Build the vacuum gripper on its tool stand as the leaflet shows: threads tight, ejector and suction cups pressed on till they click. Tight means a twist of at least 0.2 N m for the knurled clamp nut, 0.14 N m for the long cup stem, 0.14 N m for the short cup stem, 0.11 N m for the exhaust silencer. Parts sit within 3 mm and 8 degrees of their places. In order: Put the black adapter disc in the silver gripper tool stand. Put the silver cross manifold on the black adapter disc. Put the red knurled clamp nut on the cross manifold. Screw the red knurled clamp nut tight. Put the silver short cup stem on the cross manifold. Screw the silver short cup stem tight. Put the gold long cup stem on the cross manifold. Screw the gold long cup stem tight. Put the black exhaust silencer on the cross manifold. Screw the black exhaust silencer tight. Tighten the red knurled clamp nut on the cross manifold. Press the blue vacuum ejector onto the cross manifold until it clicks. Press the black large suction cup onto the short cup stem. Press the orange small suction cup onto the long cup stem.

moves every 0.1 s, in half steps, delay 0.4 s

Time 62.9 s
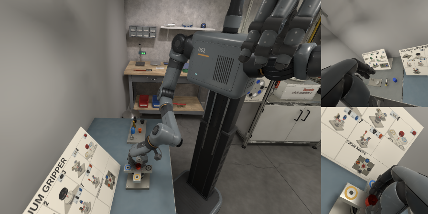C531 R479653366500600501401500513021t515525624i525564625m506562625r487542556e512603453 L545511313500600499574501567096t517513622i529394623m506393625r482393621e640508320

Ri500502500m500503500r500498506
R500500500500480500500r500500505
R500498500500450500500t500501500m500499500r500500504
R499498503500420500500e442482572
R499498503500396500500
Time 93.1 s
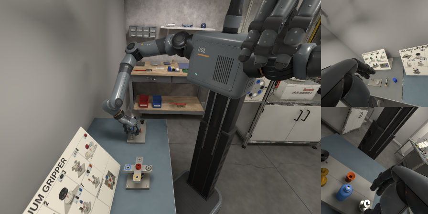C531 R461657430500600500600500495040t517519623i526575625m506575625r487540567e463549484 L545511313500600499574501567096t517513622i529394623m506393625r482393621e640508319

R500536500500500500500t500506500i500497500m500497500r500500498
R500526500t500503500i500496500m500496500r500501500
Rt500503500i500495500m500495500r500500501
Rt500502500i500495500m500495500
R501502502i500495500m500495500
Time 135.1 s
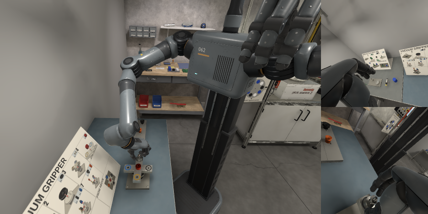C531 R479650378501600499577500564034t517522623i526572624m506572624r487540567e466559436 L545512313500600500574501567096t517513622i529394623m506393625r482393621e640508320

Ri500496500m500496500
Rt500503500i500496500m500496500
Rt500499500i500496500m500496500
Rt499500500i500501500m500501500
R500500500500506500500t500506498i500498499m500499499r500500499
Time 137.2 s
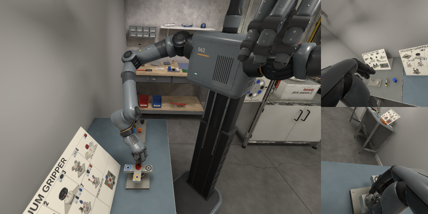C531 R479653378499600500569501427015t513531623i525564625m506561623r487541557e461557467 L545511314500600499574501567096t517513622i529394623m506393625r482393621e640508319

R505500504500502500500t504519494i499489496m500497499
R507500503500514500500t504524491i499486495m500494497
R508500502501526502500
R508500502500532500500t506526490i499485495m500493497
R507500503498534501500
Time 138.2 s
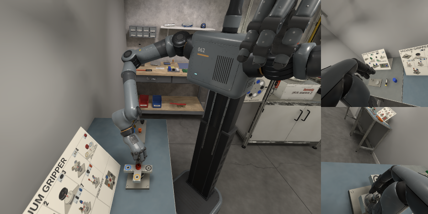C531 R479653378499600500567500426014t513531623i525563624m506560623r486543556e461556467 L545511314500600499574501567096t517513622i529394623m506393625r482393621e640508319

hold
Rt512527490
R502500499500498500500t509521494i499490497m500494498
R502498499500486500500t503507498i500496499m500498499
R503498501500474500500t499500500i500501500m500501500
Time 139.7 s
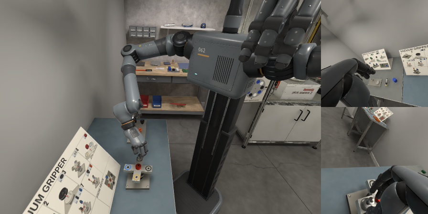C531 R479643381499600499568500427028t514524623i526570625m506567624r487542558e460549472 L545511313500600500574501567096t517513622i529394623m506393625r482393621e640508319

R469526624502464499500
R469526624502464499500
R470526625502466499500e514482529
R470526625503466501500e513480527
R470526621501466502500r500500501e513488523 Le499502498
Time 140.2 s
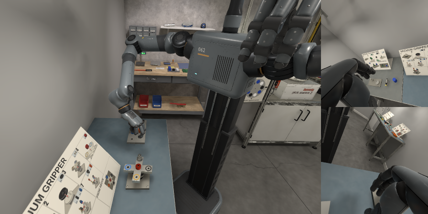C531 R472639410499600499586500449039t517519623i526574625m506574625r487540566e463539489 L545511314500600499574501567096t517513622i529394623m506393625r482393621e640508319

R472526614502468499500e511496517
R476524598502472499500
R482524579503478501500
R489522548501486502500
R494520523
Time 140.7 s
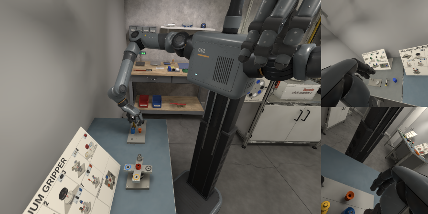C531 R464646443499600499598501478040t517518623i526575625m506575625r487540566e468534498 L545511313500600500574501567096t517513622i529394623m506393625r482393621e640508319

R500514507
hold
R500500500
hold
R500500500t500503500i500497500m500497500
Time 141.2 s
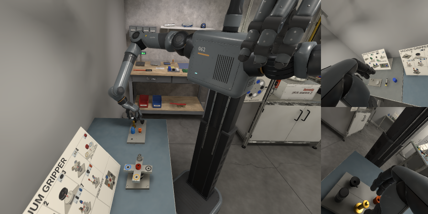C531 R460652460499600499600501495040t517518623i526575625m506575625r487540567e469535500 L545511314500600499574501567096t517513622i529394623m506393625r482393621e641507320

R497510499501498494500i500498500m500498500r500500499
R496522498499498488500t500508499i500496499m500496499r500501498
R496538498499500491500t500501500i500499500m500499500r500501500
R500550500t500505499i500497499m500497499r500500499
R501550502t500498501i500501501m500500501r500500501
R501542502t500500501i500499500m500498500
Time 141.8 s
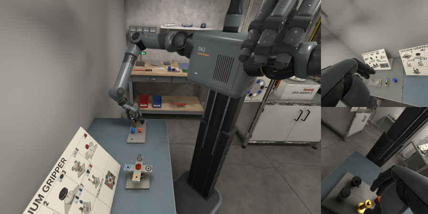C531 R460653460500600500600500496037t517520623i526573625m506573625r487540567e469537499 L545511314500600499574501567096t517513622i529394623m506393625r482393621e641507320

R500532500t500502501i500497501m500496501r500500501
R500522500t500505500i500495500m500495500
R500512500t500506500i500495500m500495500
Rt500505500i499494500m500494500
Rt500505500i500495500m500495500
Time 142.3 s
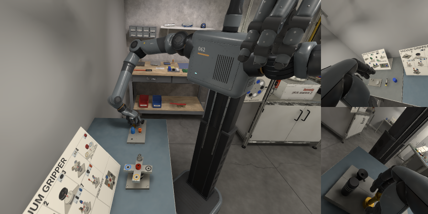C531 R459665460505600499600495496032t517523624i526572625m506571625r487540566e468548494 L545511314500600499574501567096t517513622i529394623m506393625r482393621e641507320

Rt500506500i499495500m500495500
Rt500502499i500498499m500499499
Rt500508498i500497499m500497499r500500499
Rt501513496i500494498m500495497r500500497
Rt501517495i499493498m500493497
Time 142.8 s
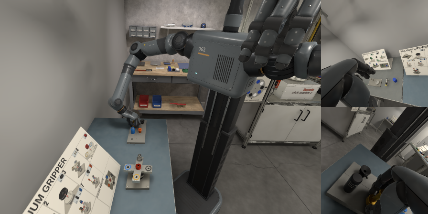C531 R459668460504600499600496495020t517527624i525564625m506563625r487540567e468550493 L545511313500600499574501567096t517513622i529394623m506393625r482393621e641507320

Rr500500497
Ri499492498r500500497
R504498499t502515496r500500497e495494496
R503474498r500500497
R500444493
R504418473502496499500r500501497
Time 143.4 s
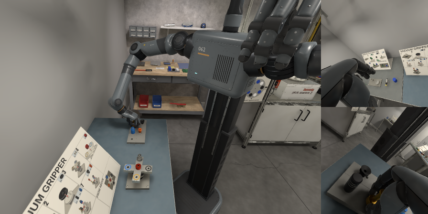C531 R459668460504600499600496496016t517529623i525563625m506562624r487540563e468550493 L545511313500600499574501567096t517513622i529394623m506393625r482393621e641507320

R511406445500494500500
R518420414500490500500
R523446389500488500500r500501498
R522468373501486497500e473524441
R521482369501484497500e470532426
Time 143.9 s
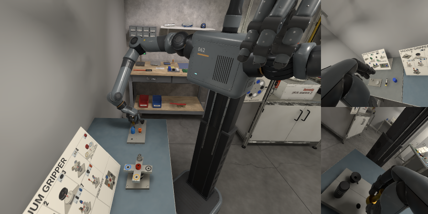C531 R460655456504600500600496497016t517529624i525563625m506562624r487541559e467542496 L545511314500600499574501567096t517513622i529394623m506393625r482393621e640508319

R521486369500484500500
R524486374500486500500
R525484371498486501500
R526486373498484501500e491532396
R526486373498486501500e498526388
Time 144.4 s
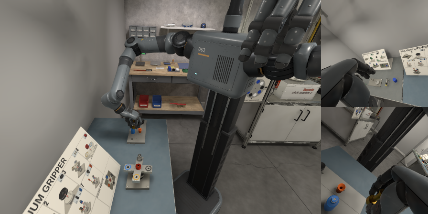C531 R466644425505600500599495510016t517529624i525563625m506562624r486542556e462542486 L545512313500600499574501567096t517513622i529394623m506393625r482393621e640508319

R526486368500486500500e508524382
R524488369500486500500e519524377
R523490372497484499500e532520374
R524502376497484499500e549520372
R522518387498488501500e567522372
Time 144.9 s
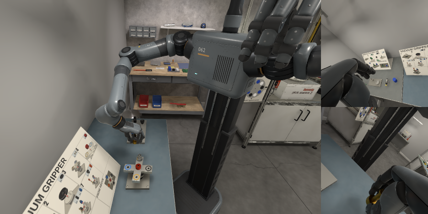C531 R473640390505600501597495523016t517529624i525563625m506562624r486542556e459551459 L545511314500600499574501567096t517513622i529394623m506393625r482393621e640508319

R517538417499492503500
R510552450498494501500
R503548479498496501500
R499534496
R497516502
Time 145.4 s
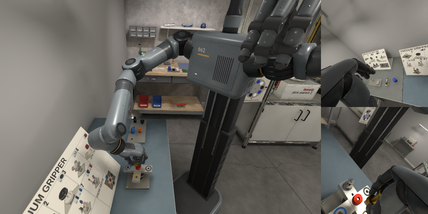C531 R479641358506600502593494536016t517529624i525563625m506562624r486542556e471558424 L545511313500600499574501567096t517513622i529394623m506393625r482393621e640508319

R497506502
hold
hold
hold
R497502499503500501500
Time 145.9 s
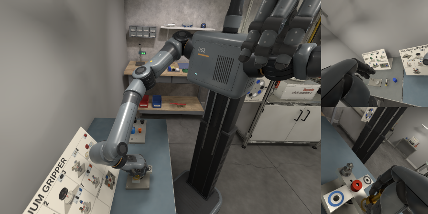C531 R480650353506600501592494538016t517529624i525563625m506562624r486542556e484563411 L545511313500600499574501567096t517513622i529394623m506393625r482393621e640508319

R494504502506500501500
R497504502
R500506500
R499506498
R502506499e537502473
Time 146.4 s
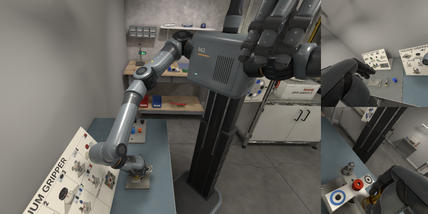C531 R480651353505600503592494538016t517529624i525563625m506562624r486542556e486563410 L545511313500600499574501567096t517513622i529394623m506393625r482393621e640508319

R500506500e532508484
R501506502e522512493
R500500500e498498501
Re489494502
hold
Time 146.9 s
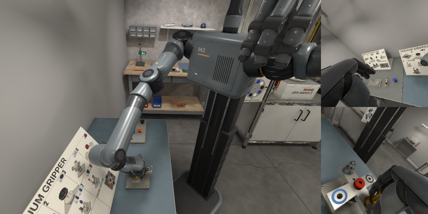C531 R479652353505600504592494538016t517530624i525563625m506562624r486542556e493563404 L545511314500600499574501567096t517513622i529394623m506393625r482393621e640508319

hold
hold
hold
R497500499500518500500e450498533
R498502501500534500500
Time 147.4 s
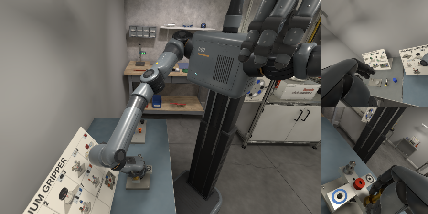C531 R479652353505600504592494538016t517530624i525563625m506562624r486542556e494563404 L545511314500600499574501567096t517513622i529394623m506393625r482393621e640508319

R501502504500542500500t501513496i499490497r500501500
R499502503500556500500e431500574
R499504503499584498500
R499504503499608498500e420496629
R499502503497618499500
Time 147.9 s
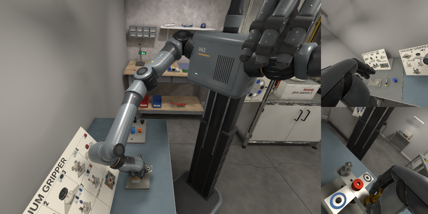C531 R479652353505600503597495523016t517530624i525563625m506562624r486542556e486563410 L545511313499600500574501567096t517513622i529394623m506393625r482393621e640508319

R499502503499604498500
R498502501498570497500e475478560
R500502500499544498500
R500502500500536500500
R498502501500536500500
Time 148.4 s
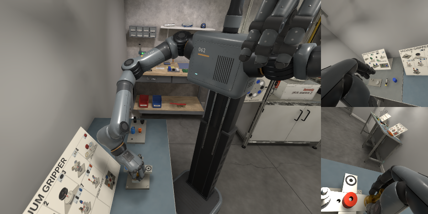C531 R479652354505600498581495441016t517530623i525563625m506562624r486543556e467562438 L545511314500600499574501567096t517513622i529394623m506393625r482393621e640508319

R498502501498536501500
R498502501498536501500
R501502502499536498500e503522534
R503502501499536498500
R503502501499538498500t502515496m500495498
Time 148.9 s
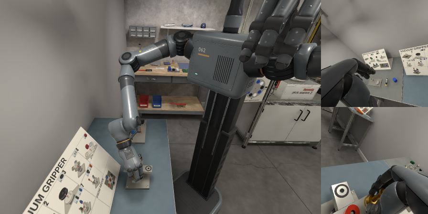C531 R479652353504600496550494414016t517529623i525563625m506562624r486543556e462555447 L545511313500600499574501567096t517513622i529394623m506393625r482393621e640508319

R500502500498540501500
R500502500498542501500
R502502499498542501500
R503502498500562500500
R502502499500592500500e603606525
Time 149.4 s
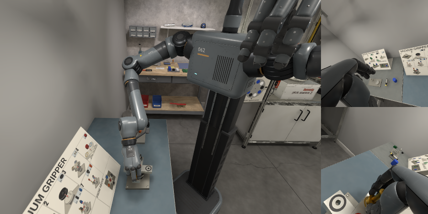C531 R479652354504600495519494402016t516529623i525562625m506562624r486543556e464563457 L545511314500600500574501567096t517513622i529394623m506393625r482393621e640508319

R500502500498610501500
R500502500499616503500e618588468
R501502497501618502500
R499502498501618502500e595544416
R499500498501606502500e568518410
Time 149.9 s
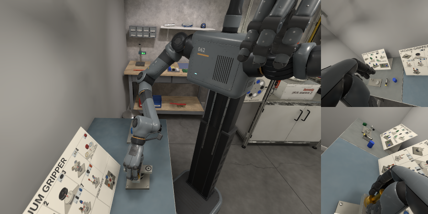C531 R479652354500600494459494409016t516529623i525562625m506562624r486543556e481585467 L545511314500600499574500567096t517513622i529394623m506393625r482393621e640508319

R499496498501588502500
R500496500501556502500
R500496500501524502500
hold
R500496500
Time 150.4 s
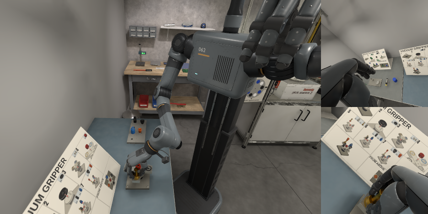C531 R479653354494600497401494487016t516529623i525562625m506562624r486543556e507601451 L545511313500600499574501567096t517513622i529394623m506393625r482393621e640508319

Rt504514497i499493498m500495499
R500498500t502506499i500497499m500498500
Rt499500500i500501500m500500499
Rt499499500m500501500
Rt500498500i500501500m500502500
